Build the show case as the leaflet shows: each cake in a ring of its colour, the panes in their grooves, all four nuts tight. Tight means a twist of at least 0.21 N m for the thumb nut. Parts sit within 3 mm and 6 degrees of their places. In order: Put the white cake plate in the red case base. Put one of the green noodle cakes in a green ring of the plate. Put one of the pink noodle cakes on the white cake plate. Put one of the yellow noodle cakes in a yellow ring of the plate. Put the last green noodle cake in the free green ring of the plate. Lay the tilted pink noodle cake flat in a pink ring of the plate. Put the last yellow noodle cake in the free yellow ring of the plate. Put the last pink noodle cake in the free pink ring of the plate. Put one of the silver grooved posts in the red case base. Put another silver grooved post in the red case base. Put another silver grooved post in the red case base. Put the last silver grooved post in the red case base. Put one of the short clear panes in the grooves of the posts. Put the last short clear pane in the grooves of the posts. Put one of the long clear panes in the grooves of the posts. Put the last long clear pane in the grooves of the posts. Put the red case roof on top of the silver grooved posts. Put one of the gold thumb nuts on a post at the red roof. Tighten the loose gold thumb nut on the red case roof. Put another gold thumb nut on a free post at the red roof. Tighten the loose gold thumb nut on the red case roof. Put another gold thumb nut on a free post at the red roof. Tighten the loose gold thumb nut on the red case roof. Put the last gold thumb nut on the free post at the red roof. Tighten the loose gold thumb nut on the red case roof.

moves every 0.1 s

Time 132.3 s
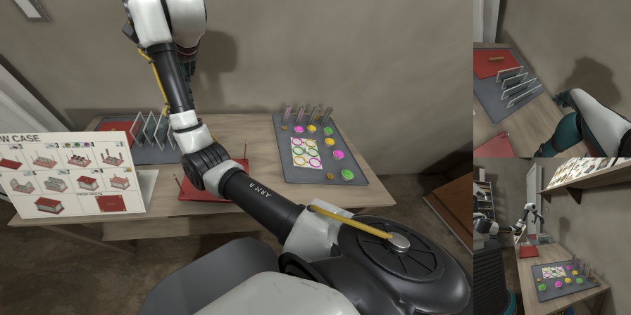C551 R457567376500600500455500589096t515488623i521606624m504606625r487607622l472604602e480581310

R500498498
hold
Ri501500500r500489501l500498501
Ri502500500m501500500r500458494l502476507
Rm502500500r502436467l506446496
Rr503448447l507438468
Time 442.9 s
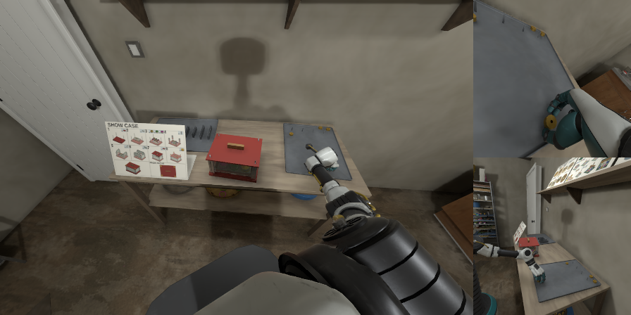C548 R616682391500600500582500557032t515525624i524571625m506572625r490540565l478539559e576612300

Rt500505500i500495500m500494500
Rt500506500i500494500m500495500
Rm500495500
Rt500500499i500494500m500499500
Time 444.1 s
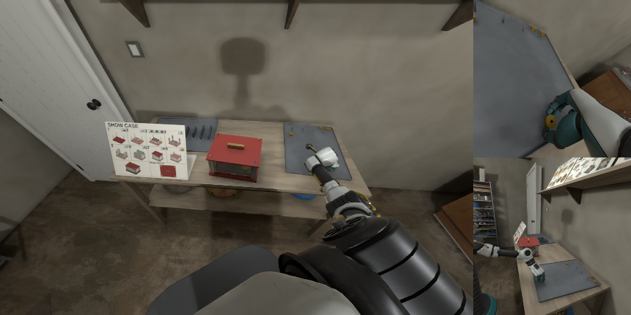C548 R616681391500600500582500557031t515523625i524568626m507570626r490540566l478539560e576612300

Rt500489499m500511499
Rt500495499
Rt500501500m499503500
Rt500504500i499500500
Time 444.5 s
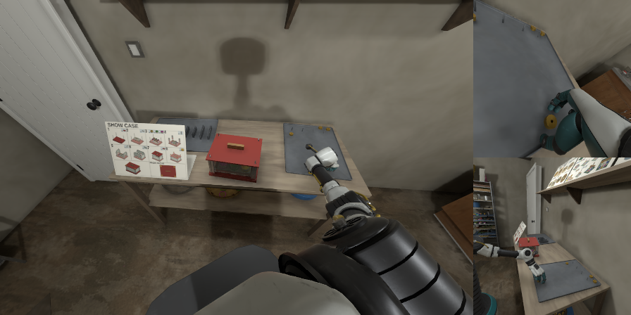C548 R616682391500600500582500557049t515514624i524576625m506581625r490540566l478539560e576612300

Rt500509500i499498500m500497500r500500499l501500499
Rt500510499i500497500m500496500r500500497l501500497
R499492499i500497500
R499482499t500505500i500497500m500497500r500500497l501500497
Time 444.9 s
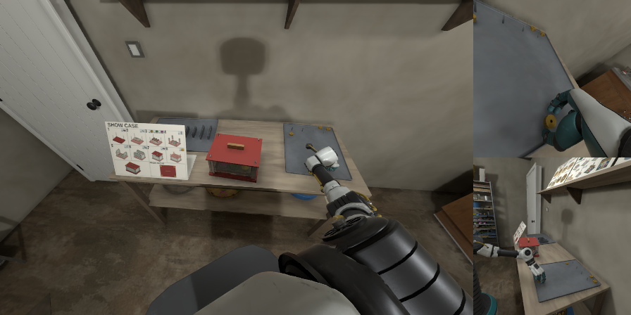C548 R616680391500600500582500557036t515524623i524573625m506577625r490540563l479539557e577612299

R498473499t500494501i500502500r500500502l500500502
R498469498499499500500r500500502l500500502
R498477497
R499492498t500498500r500500502l500500501
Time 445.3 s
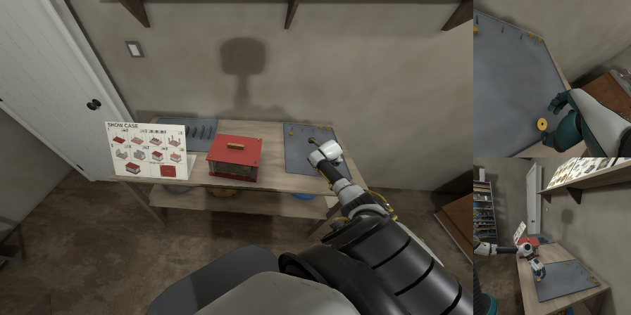C547 R616671391500600500582500558042t515518624i524575625m506576625r490540565l479539559e584608296

R499503499l500500501
hold
hold
R499499498
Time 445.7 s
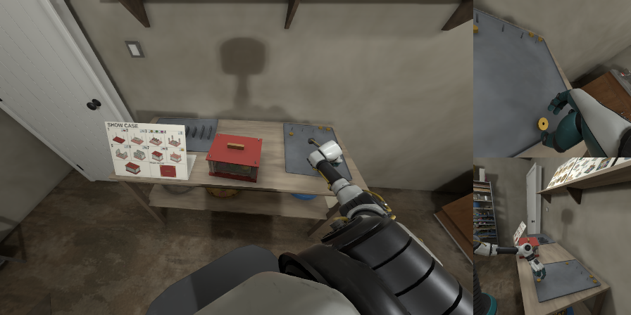C548 R616672391500600500582500558042t515519624i524576625m506576625r490540566l479539560e583608296

hold
hold
hold
R501508499i500501500m500501500
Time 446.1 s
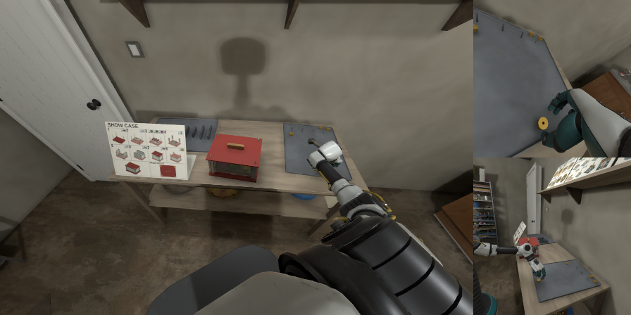C548 R616673391500600500582500558042t515519624i524576625m506576625r490540566l479539560e583608296

R502517499501501499500t500505500i500498500m500499500r500500499l500500499
R500522498t500503500i500497500m500497500r500501500l501500500
R499518499t500503500i500499500m500499500r500500499
R499511499t500499500i500498500m500497500r500500501l500500501
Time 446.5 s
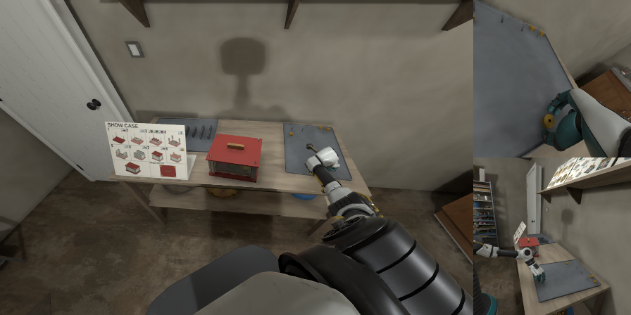C548 R617681390500600500582500557037t515522624i524574625m506574625r490540566l479539559e577612299

Rt500503500i500499500m500499500r499500500l499500500
Rt501507499i500497500m500498500r500500497l500500498
Rt501506499i500499500r500500497
Rt500506499i500498500m500498500r500500497l501501497
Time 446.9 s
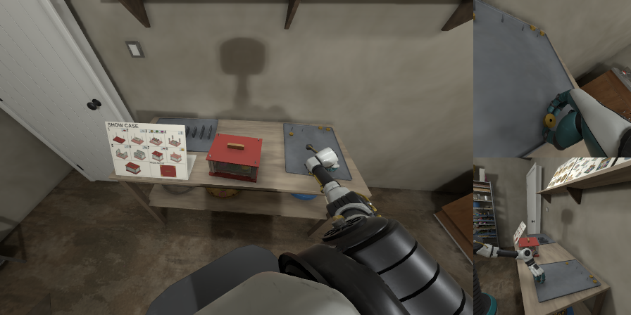C547 R617682391500600500582499557031t516526623i524571625m506572625r490540564l479539558e577612300

Rt500504500i500498500m500498500r500500497l501501497
Rt500504500m500498500
Ri500498500m500498500r500500497l500500498
Rt500504500i500497500m500498500r500500497l500500498
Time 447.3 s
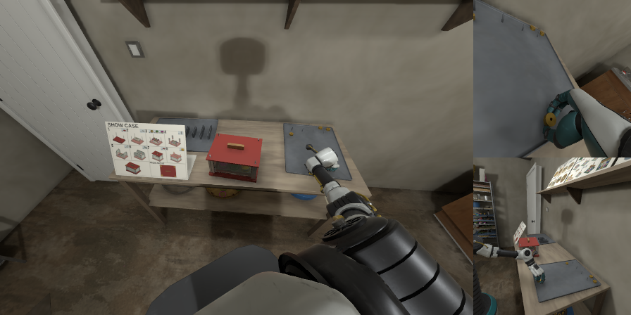C547 R617682391500600500582499557026t515529624i524569625m506570625r490540560l479540555e577612299

Rt500504500m500498500l500500498
Rt500504499i500497500m500498500r500501498l500501498
Rt500505499i500497500m500497500
Ri500496500
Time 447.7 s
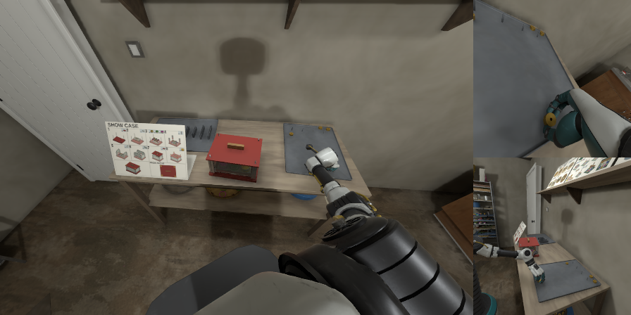C547 R617682391501600500582499557023t515530624i524568625m506567625r490541558l478541552e577612300

R499492499r500502499
R499480499t500506499i499496499m500498499
R495470500500498500500t501506499m500497499
R487469498500494500500i499496499
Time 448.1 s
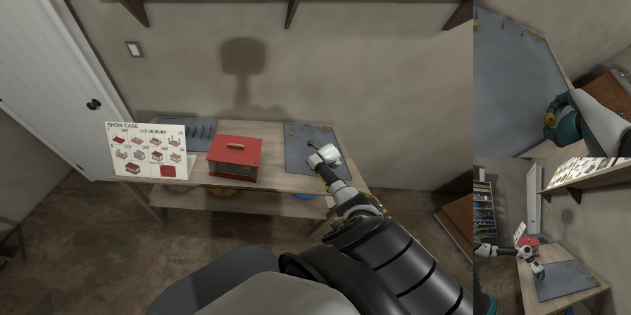C548 R615674391501600500581499559022t515530624i523567625m506567625r490543557l478541552e581610297

R474473497500491501500
R460477496500489501500
R450479496500487501500
R445480495500486501500
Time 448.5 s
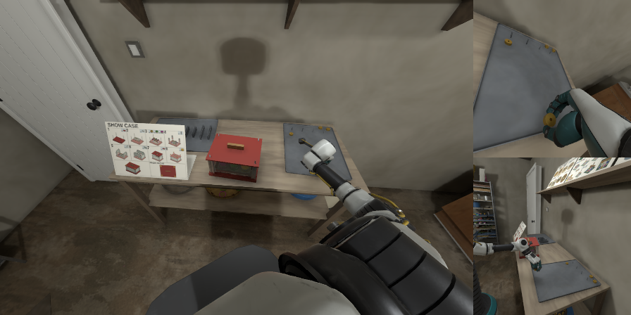C548 R599665389500600501570499571022t515530624i524567626m506567625r490543557l478541552e588607291

R444479495500486501500
R444479495500485501500
R445479495499483501500
R446480494499482501500
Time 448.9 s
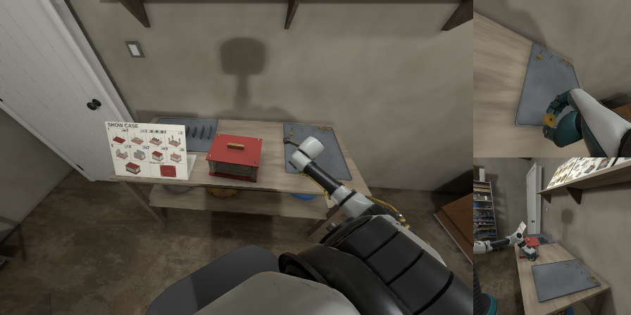C548 R576657387499600500553500585022t515530624i524567626m506567625r490543557l478541552e589609288

R446479493500481500500
R446479492500480500500
R446479492500481500500
R445479493499481500500
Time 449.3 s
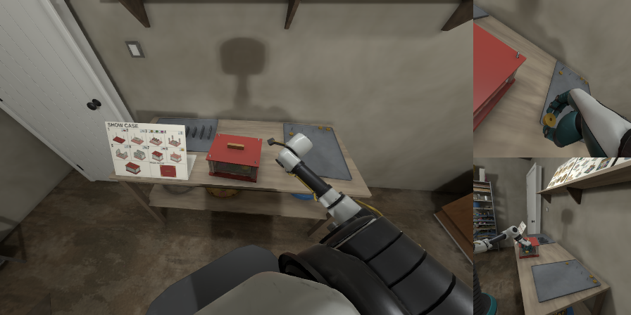C547 R554649384499600500528500596022t515530624i524567626m506567625r490543557l478541552e583614287

R444478492499482500500
R444477491500484500500
R444478489500485500500
R446481489500485500500
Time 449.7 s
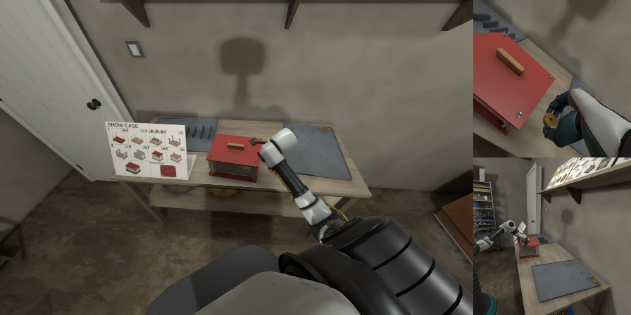C548 R532641380500600500505500600022t515530624i524567626m506566625r490543557l478541552e565625290

R453488491500486500500
R465498494500489500500
R480503496500493500500
R492502498
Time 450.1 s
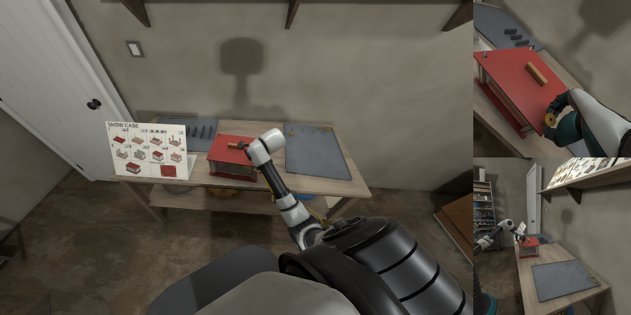C548 R520640378500600500492500600022t515530624i524567626m506566625r490543557l478541552e550630289

hold
hold
hold
hold
R499500499
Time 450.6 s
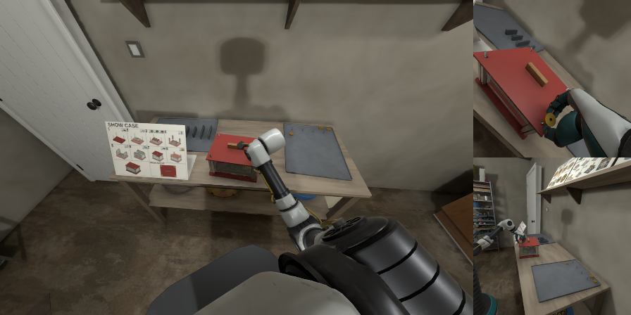C548 R520640378500600500491500600022t515530624i524567626m506566625r490543557l478541552e549630289

R499502499
R500504499
R500504499
R499504499
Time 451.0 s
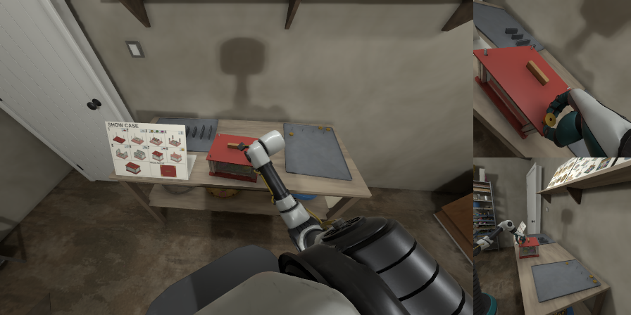C548 R520642378500600500491500600022t515530624i524567626m506566625r490543557l478541552e549630288

R499505499
R499505499t500507498m500499500
R500505499
R500504499
